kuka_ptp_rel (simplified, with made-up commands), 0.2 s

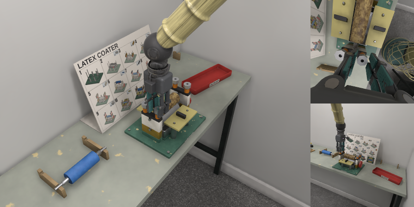R joints 150 7 -2 111 -8 -39 110, 692 -283 178, 0 0 -100, -95 32 0, 34. Torso joints 605. Base. Camera 432 396 792, 29 -72 -63, -93 -37 0

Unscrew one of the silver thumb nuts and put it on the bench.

PTP_REL {A1 0.11, A2 0.90, A3 0.67, A4 0.02, A5 -1.75, A6 -0.19, A7 -2.01}
GRIP(0.0)
SET_torso({t1 -0.8})
